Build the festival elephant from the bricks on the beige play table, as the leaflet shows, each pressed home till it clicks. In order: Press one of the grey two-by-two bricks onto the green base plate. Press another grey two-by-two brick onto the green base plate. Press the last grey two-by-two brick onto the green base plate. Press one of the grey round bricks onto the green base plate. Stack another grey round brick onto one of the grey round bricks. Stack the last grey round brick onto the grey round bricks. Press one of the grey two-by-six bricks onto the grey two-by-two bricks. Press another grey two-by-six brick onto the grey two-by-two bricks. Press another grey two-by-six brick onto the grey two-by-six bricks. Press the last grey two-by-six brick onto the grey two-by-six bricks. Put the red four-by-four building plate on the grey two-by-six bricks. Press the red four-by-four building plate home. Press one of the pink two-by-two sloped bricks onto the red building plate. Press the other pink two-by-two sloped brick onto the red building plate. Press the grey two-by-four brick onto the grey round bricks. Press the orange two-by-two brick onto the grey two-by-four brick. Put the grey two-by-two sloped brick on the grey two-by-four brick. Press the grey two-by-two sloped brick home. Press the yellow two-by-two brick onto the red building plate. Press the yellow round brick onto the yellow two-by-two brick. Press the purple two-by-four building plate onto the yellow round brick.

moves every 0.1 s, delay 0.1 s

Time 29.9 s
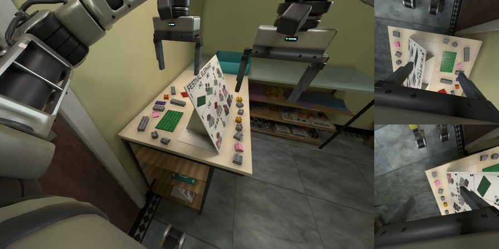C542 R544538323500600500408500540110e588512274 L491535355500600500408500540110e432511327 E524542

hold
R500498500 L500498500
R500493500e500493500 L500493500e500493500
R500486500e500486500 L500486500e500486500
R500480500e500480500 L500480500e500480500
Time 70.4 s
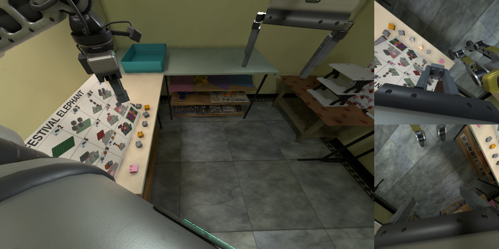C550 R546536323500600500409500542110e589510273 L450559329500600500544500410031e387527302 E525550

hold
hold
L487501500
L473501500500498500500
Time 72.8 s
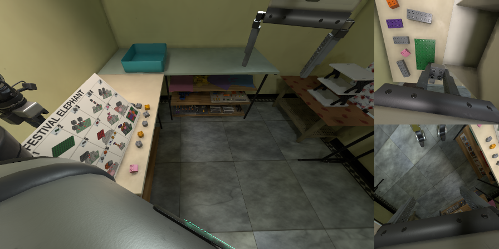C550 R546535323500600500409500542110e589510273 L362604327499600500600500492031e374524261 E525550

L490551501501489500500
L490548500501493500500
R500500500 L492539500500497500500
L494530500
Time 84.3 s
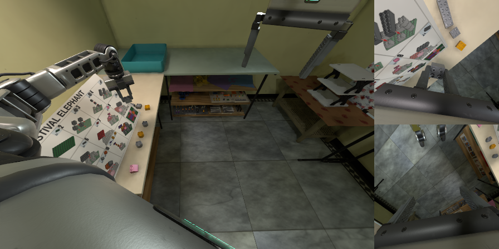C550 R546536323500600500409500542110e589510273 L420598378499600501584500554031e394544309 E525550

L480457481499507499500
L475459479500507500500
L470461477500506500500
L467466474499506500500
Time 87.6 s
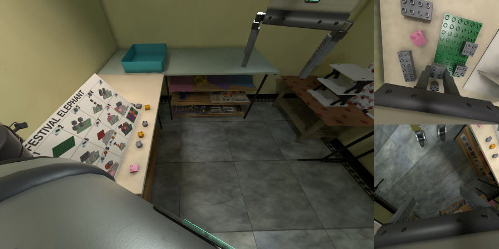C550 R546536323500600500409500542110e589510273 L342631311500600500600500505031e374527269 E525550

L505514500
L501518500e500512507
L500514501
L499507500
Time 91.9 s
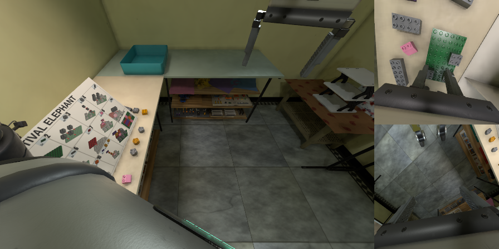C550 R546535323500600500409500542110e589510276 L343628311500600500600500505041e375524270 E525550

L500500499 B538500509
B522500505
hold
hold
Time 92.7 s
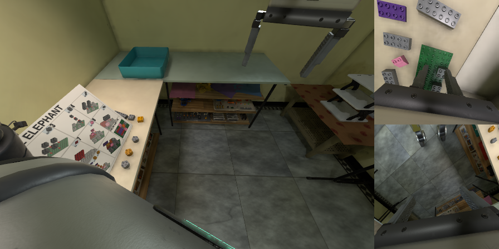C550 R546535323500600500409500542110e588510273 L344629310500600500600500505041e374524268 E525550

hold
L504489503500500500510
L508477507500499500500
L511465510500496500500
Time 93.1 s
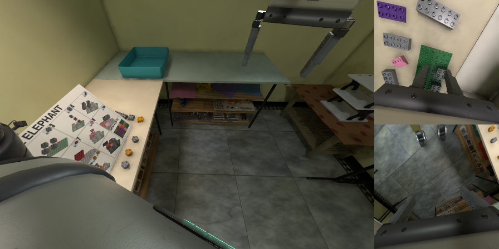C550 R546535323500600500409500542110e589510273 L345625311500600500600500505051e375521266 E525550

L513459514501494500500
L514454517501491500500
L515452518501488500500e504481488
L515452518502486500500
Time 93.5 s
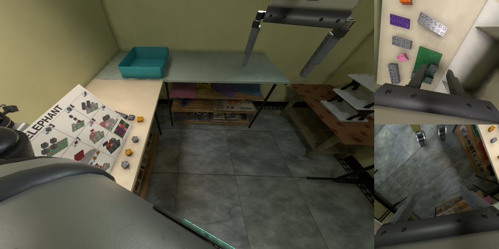C550 R546535323500600500409500542110e588510273 L350607318499600501599501516051e376512261 E525550

L515453518502485500500
L516452520502485500500
L516451521502485500500
L519454523502485500500e504489503
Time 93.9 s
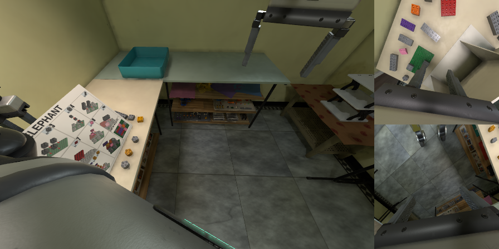C550 R546535323500600500409500542110e588510273 L357587326498600504593501537051e378504259 E525550

L524458525501485500500
L529464528501485501500
L533471530502485501500
L534480534502485501500
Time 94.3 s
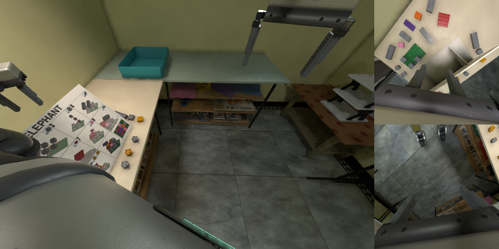C550 R546535323500600500409500542110e588510273 L367569337495600506582501557051e380500264 E525550

L534489536501485500500
L534501539501485501500e501513536
L535511539502485501500e501520539
L534520537502485501500e501529539
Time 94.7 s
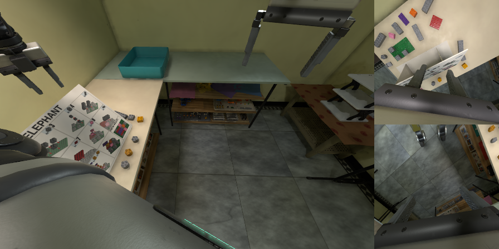C550 R546535323500600500409500542110e588510273 L382566352492600506568501573051e381505280 E525550

L532527533502485501500
L529533529502485501500
L526537525501485502500
L521541522501485502500
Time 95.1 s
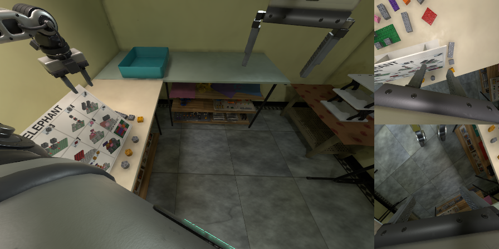C550 R546535323500600500409500542110e588510273 L395579366489599506550500586051e382525295 E525550

L518545520501485502500
L517547518502485502500
L518548517501486502500
L516548516501487502500
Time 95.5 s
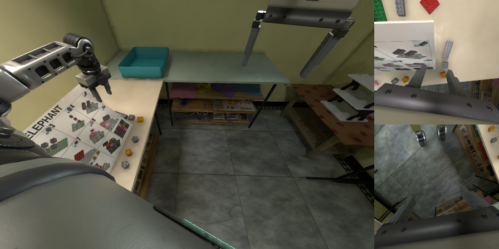C550 R546535323500600500409500542110e589510273 L403598374485599504529500596051e391549304 E525550

L515547515501489502500
L514545515501493501500
L514543515501496501500
L511536512
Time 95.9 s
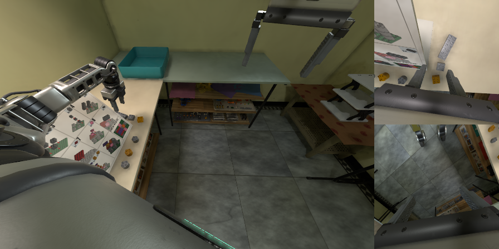C550 R546535323500600500409500542110e588510273 L409618380483599502516501599051e402561310 E525550

L508528508
L504519505501500500500
L502513502
L500506500
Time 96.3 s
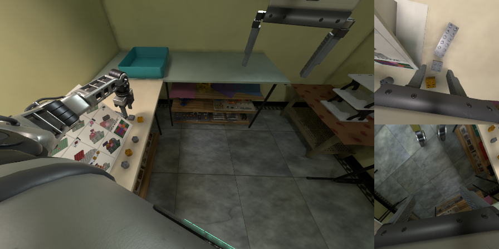C550 R546535323500600500409500542110e588510273 L412629383483598502514500599051e407564312 E525550

hold
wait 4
L500499500
hold
hold
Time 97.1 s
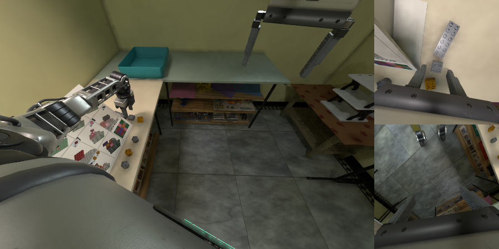C550 R546535323500600500409500542110e588510273 L412629383483598503514500599051e407564312 E525550

hold
L500510501
L500519501499500500500
L500523500
L499519501
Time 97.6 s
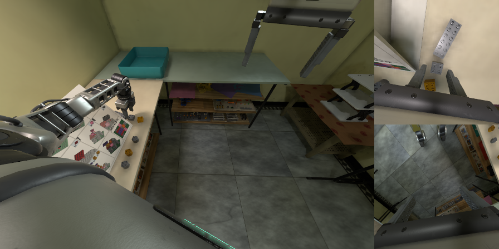C550 R546535323500600500409500542110e588510273 L412634383483598502514501599051e410566313 E525550

L500514501
L500508501
hold
hold
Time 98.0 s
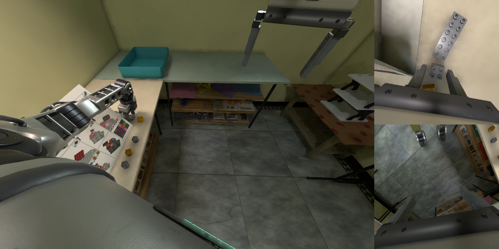C550 R546535323500600500409500542110e588510273 L412640384483598502515501599051e412568313 E525550

L500500500500500500460
L500500500500500500460
L500500500500500500460
L500500500500500500490
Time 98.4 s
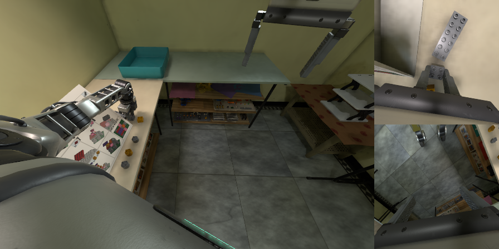C550 R546535323500600500409500542110e588510273 L412640384483598502515501599031e412568313 E525550

L500500500500500500490
L500500500500500500490
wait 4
L499488500
L499473500
L496459497
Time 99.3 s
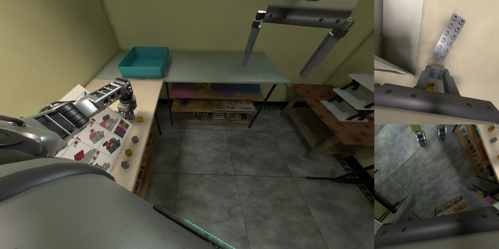C550 R546535323500600500409500542110e588510273 L412634384483598502515501599031e410566313 E525550

L492450494
L490446492500499500500
L491446492
L490448490
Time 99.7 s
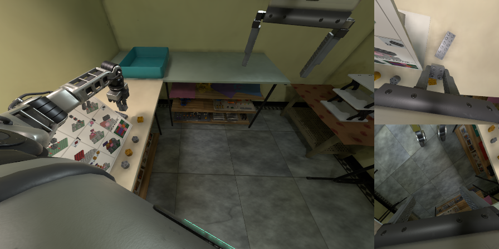C550 R546535323500600500409500542110e588510273 L409613381482598503514500599031e400557310 E525550

L489447488499499499500
L489447488499498500500
L489446489500498500500
L486448487
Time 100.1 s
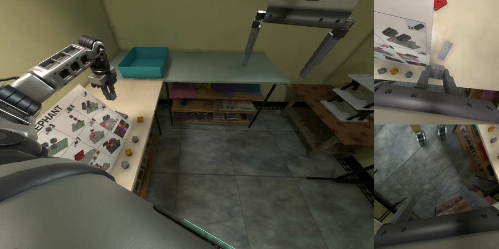C550 R546535323500600500409500542110e588510273 L404590376482598502512500599031e393547307 E525550

L481451483500499500500
L476457477499498500500
L472464473
L473474472
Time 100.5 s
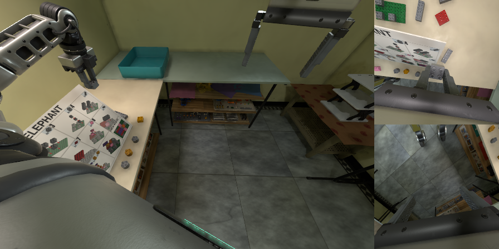C550 R546535323500600500409500542110e588510273 L394571367482598501510500600031e384533298 E525550

L474482473500499500500
L473488471
L467491466500498499500
L461495461500498499500
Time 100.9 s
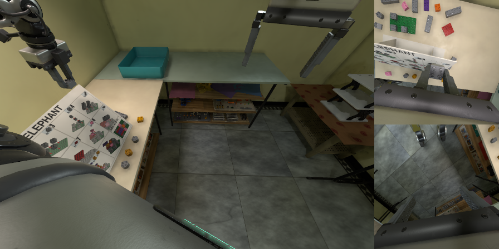C550 R546535323500600500409500542110e588510273 L382565354482598501508500600031e380507282 E525550

L459497458
L459498458500499500500e499485460
L459500459499498500500
L458503459
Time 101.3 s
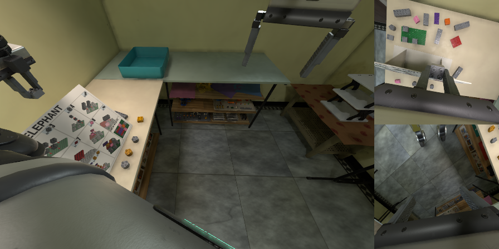C550 R546535323500600500409500542110e588510273 L365565336483599501506500600031e380500265 E525550

L460509460500499501500
L463517463500498501500
L465528466
L467537470e496512487
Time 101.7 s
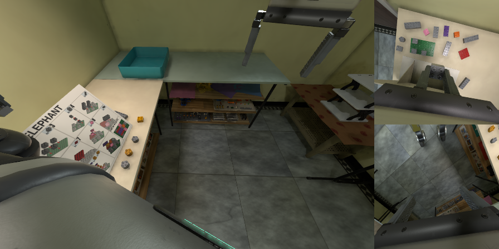C550 R546535323500600500409500542110e588510273 L349572320483598501504500600031e380499254 E525550

L474544475500499500500e494517492
L480548481500498500500e493518499
L485551486
L487553489500499501500
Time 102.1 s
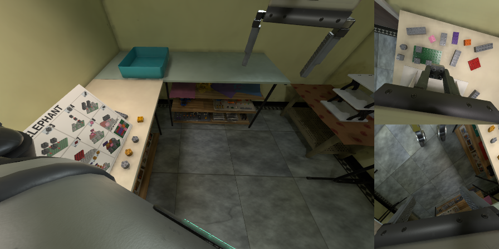C550 R546535323500600500409500542110e588510273 L339592311483599500502500600031e378507253 E525550

L490555490500499501500
L492555490500499500500e494523513
L492552491500499500500e495524514
L492546492e496523515
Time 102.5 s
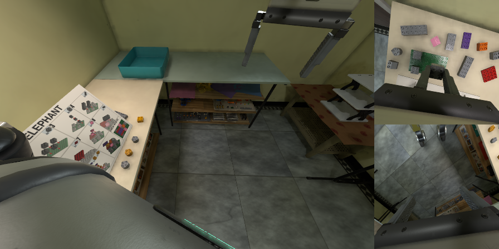C550 R546535323500600500409500542110e589510273 L335616307483599500501500600031e375517259 E525550

L493538494e497521515
L495529496
L497520498
L499512500
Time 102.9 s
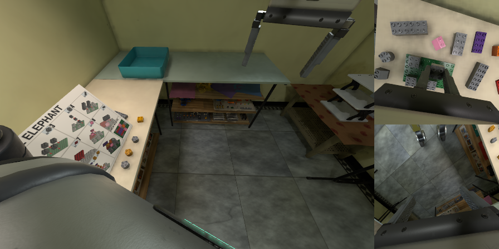C550 R546535323500600500409500542110e589510273 L333629305483599500501500600031e374524265 E525550

hold
hold
hold
hold
L500513498
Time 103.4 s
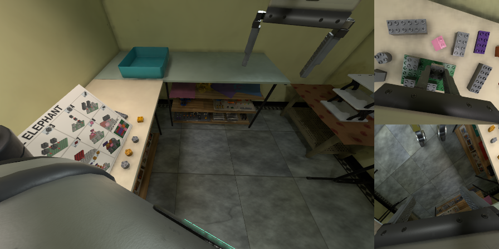C550 R546535323500600500409500542110e588510273 L333630306483598500501500600031e374525266 E525550

L500524496500499500500
L500520498
L500508500
L500502500
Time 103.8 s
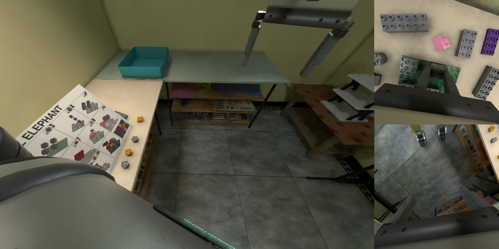C550 R546535323500600500409500542110e589510273 L333637305483598500500500600031e374529269 E525550

hold
hold
hold
L500502500
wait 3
L500500501
L500498501500501500500
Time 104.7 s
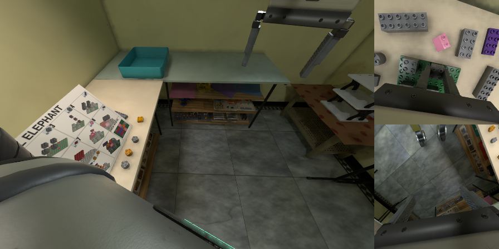C550 R546535323500600500409500542110e588510273 L333637305483598500500500600031e374529269 E525550

hold
L499499500
hold
L499501500
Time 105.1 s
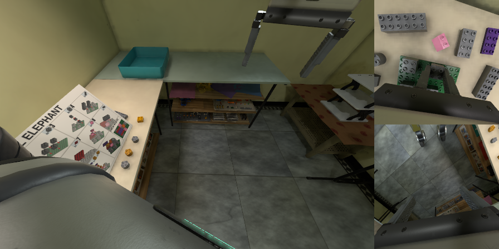C550 R546535323500600500409500542110e588510273 L333637305483598500501500600031e374529269 E525550

L500501500
L500501500
hold
hold
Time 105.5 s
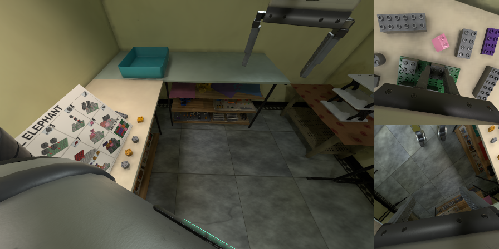C550 R546535323500600500409500542110e588510273 L333637305483598500501500600031e374529269 E525550

hold
L500499501
L501499501500499500500
L501501500
hold
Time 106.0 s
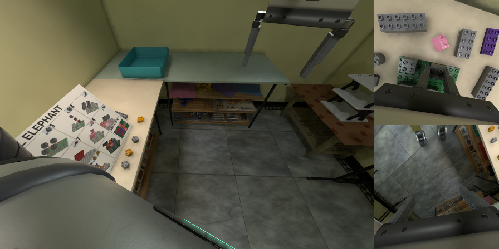C550 R546535323500600500409500542110e588510273 L333637305483598500500500600031e374529270 E525550

L500502500
hold
L499502500
hold
hold
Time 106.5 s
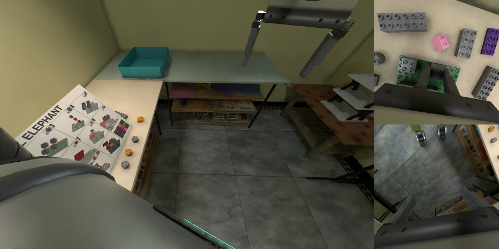C550 R546535323500600500409500542110e588510273 L333637305483598500500500600031e374529270 E525550

hold
L500500500
L500499500500501500500
hold
L500499499
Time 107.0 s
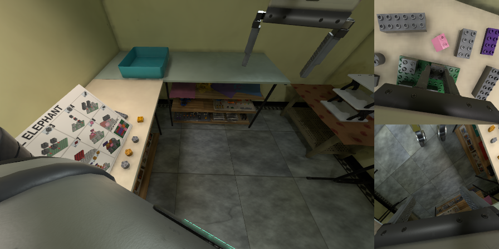C550 R546535323500600500409500542110e589510273 L333637305483598500501500600031e374529270 E525550

L500500499
L500502499
hold
L499501500
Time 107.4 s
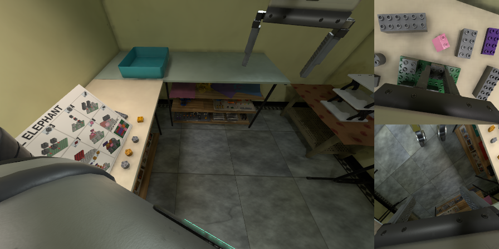C550 R546535323500600500409500542110e588510273 L333637305483598500501500600031e374529270 E525550

hold
hold
hold
L500506500
L501510501501499500500
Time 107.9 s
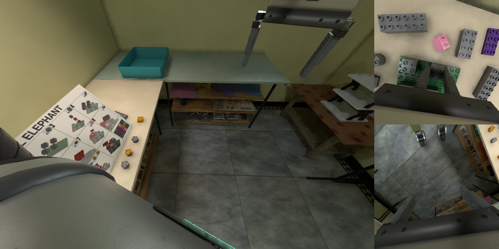C550 R546535323500600500409500542110e588510273 L332638305483598500500500600031e374529270 E525550

L501509501
hold
hold
L501505500
L501502500500500500514
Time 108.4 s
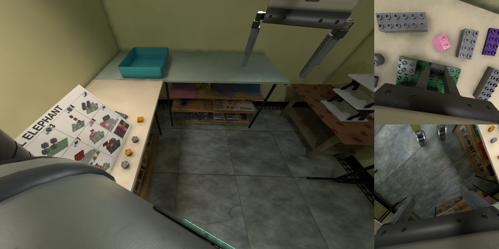C550 R546535323500600500409500542110e588510274 L332638305482598500500500600031e374530271 E525550

L501501500500500500510
L500501500e499501497
Le499501496
L500498499
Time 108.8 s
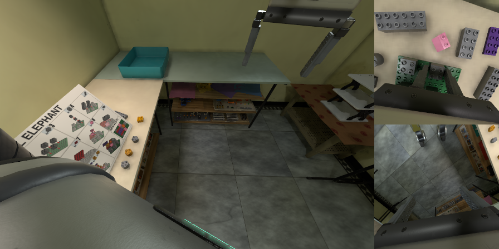C550 R546535323500600500409500542110e588510273 L333638305482598500500500600041e374530270 E525550

L500487500
L501475499500500500510
L507464501500500499500
L513457506e502472478
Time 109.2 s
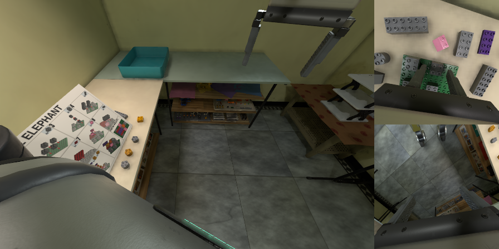C550 R546535323500600500409500542110e588510273 L334629305483598500500500600051e374523265 E525550

L518453510e503472480
L522451511500500499500e505472481
L524450511500501498500e506475481
L525449510500501497500
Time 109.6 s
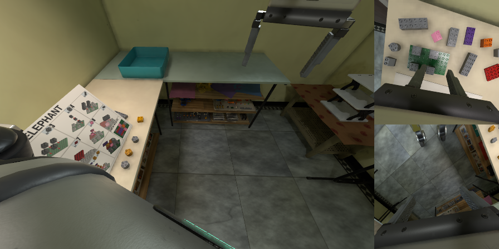C550 R546535323500600500409500542110e588510273 L343608309484599500501500600051e376511256 E525550

L526450510
L527452510500500497500
L529454511
L531455512500500497500e507486492
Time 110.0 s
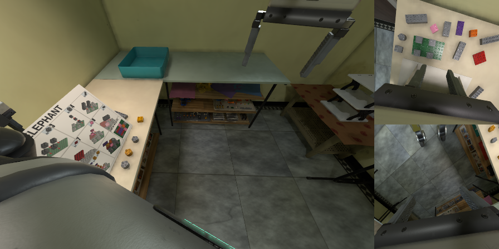C550 R546535323500600500409500542110e588510273 L354587314486599501501499600051e380501251 E525550

L535458514e505490496
L539463516499501497500
L544472518499501497500
L549480519500500497500
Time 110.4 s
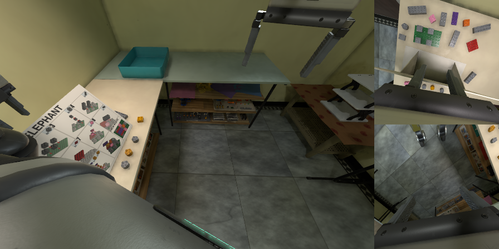C550 R546535323500600500409500542110e588510273 L370571320489599500502500600051e382497251 E525550

L551491520500500497500
L550501521500501497500
L548512522
L546519521500500498500
